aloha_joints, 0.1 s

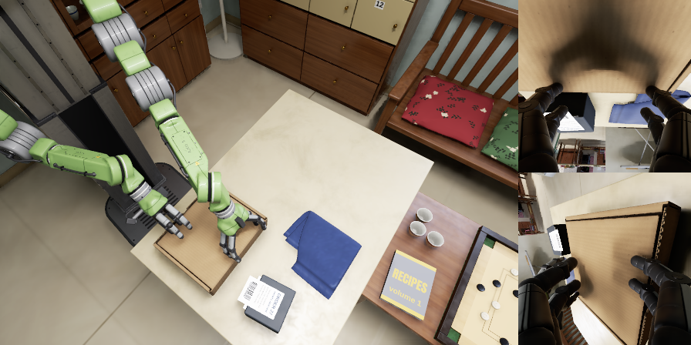R joints -27 -18 27 84 145 59 12, 541 -37 115, 71 7 -70, -69 -8 -72, 72, tips 18 -44 146, 18 44 147, -18 43 147, -18 -44 146. L joints -13 36 22 18 6 -60 -50, 718 83 97, 43 4 -90, -10 99 -1, 112, tips 17 64 147, 18 -65 147, -18 -63 147, -18 63 147. Torso joints 827. Base. Camera 960 -91 995, -36 36 -86, 73 68 -2
[-0.229, 0.625, 0.379, 0.308, 0.107, -1.045, -0.879, 0.89, 0.017, 0.064, 0.147, 0.018, -0.065, 0.147, -0.018, -0.063, 0.147, -0.018, 0.063, 0.147, -0.469, -0.311, 0.463, 1.465, 2.526, 1.032, 0.202, 0.57, 0.018, -0.044, 0.146, 0.018, 0.044, 0.147, -0.018, 0.043, 0.147, -0.018, -0.044, 0.146, 0.827, 0.000, 0.000, 0.000]

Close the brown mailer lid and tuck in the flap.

[-0.230, 0.633, 0.353, 0.303, 0.096, -1.027, -0.882, 0.87, 0.018, 0.062, 0.147, 0.018, -0.062, 0.147, -0.018, -0.062, 0.147, -0.018, 0.062, 0.147, -0.470, -0.309, 0.462, 1.463, 2.523, 1.029, 0.206, 0.59, 0.018, -0.044, 0.146, 0.018, 0.047, 0.147, -0.018, 0.046, 0.147, -0.018, -0.044, 0.146, 0.827, 0.000, 0.000, 0.000]
